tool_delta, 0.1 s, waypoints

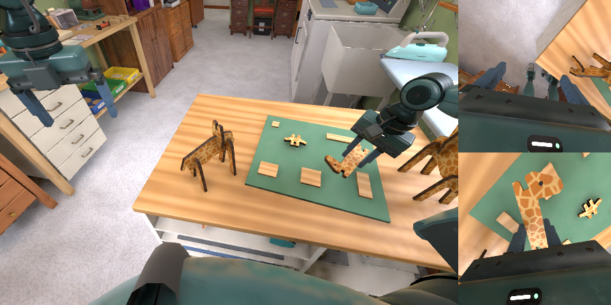R 335 398 370, -16 98 11, -69 -19 70, 36. L -299 240 341, 0 100 0, 97 0 26, 110. Base. Camera 1336, 0 72 70, 100 0 0

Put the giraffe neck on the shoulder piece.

R511521489496505508464 L500500500 B500500500
